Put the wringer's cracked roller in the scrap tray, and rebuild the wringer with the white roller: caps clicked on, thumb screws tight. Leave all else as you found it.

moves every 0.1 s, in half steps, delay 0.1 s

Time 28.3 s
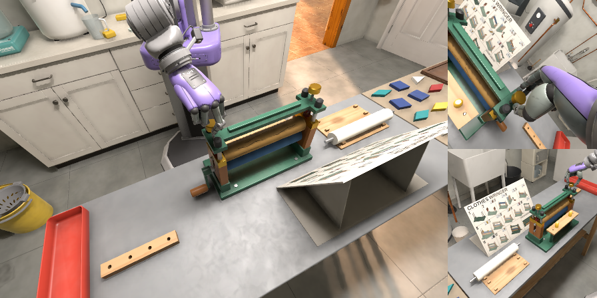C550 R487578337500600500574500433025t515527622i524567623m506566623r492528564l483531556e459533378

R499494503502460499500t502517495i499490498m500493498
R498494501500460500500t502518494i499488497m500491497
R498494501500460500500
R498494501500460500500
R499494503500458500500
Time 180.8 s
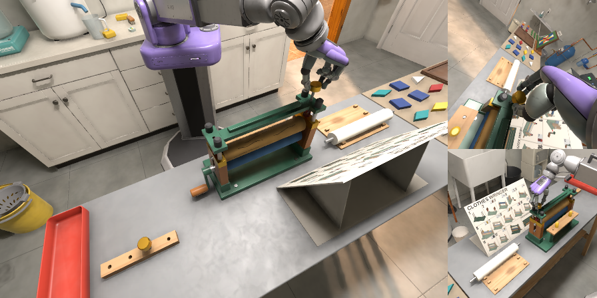C550 R555577368500600500596500528028t515526622i524569623m506569623r492529565l483531557e514531377

Rt501497500i500503500m500502500
Rt500494500i500506500m500506500r500500503l500499504
Rt500492500i500508500m500509500r499501507l499500505
Rr499501505l499500506
Ri499503500m500503500r499500503l500500506
Rr500501503l500500506
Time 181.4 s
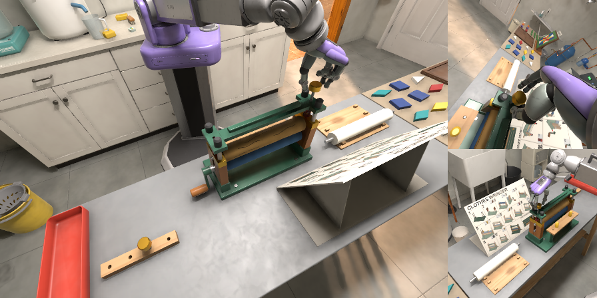C550 R555577368500600500596500528045t515518622i524577623m506578623r492529570l482531561e514531377

R498498501r500501503l500500505
Rr500501503l500501504
Rr500501503
Rr500501503l500501502
Rl500501502
Rl500501502
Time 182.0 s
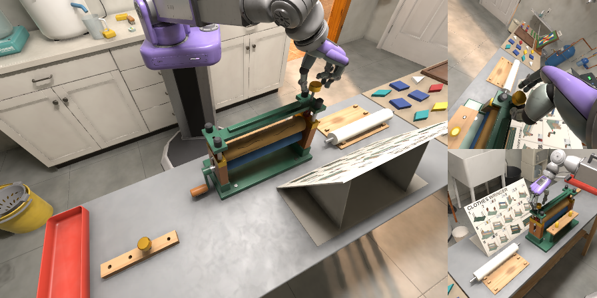C550 R555577368500600500596500528047t515516622i523578623m506578623r492531578l482532569e514531377

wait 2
R498498501500508500500
R498500501500516500500
R499500503500526500500
R499500503500536500500
R499498503500552500500
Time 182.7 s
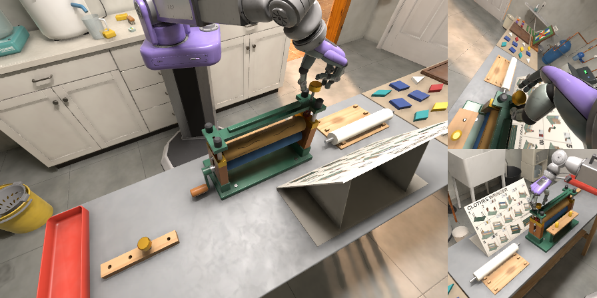C550 R555577368500600500598500518047t515516622i523578623m506578623r492532578l482532570e513531379

R499498503500564500500
R499496503499570498500
R499496503497570499500
R496498501498570501500
R496498501498570501500
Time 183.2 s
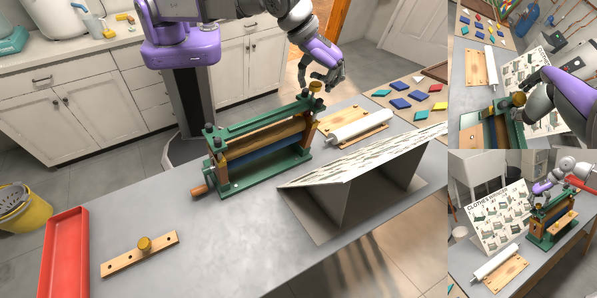C550 R555577369500600501593500464047t515516622i523578623m506578623r492532578l482532570e511531393

R498498501498572501500
R500496500498572501500
R498496501498572501500
R496498500498572501500
R496498501498572501500
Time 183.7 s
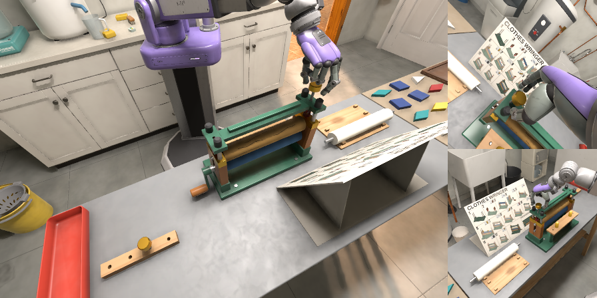C550 R555577369500600501554500416047t515516622i523578623m506578623r492532578l482532570e518531406

R498498501500570500500
R498498501500570500500
R498498501501572502500
R498498501499572503500
R498498501499572503500
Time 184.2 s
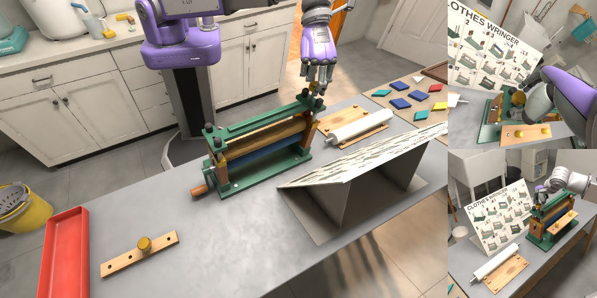C550 R555577369501600500495500400047t515516622i523578623m506578623r492532578l482532570e532531411

R498498501501572502500
R500498500501572502500
R498500501501572502500
R496500500501570502500
R498498501503558501500
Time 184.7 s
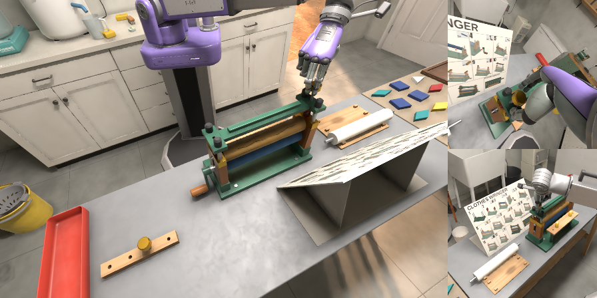C550 R555577369501600499436500423047t515516622i523578623m506578623r492532578l482532570e548531407

R498498501503546501500
R498498501501534502500
R498500501501524502500
hold
hold
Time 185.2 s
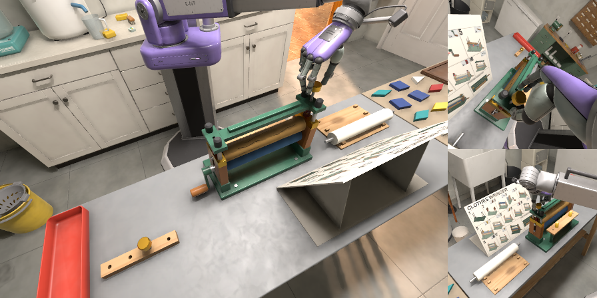C550 R555577369500600499412500453047t515516622i523578623m506578623r492532578l482532570e557531400

hold
Rt500504500i500502500m500495500
Rt500507500i500498500m500492500
Rt500510500i500495500m500490500
Rt499510500i500493500
Rt499504500i500493500m500495500
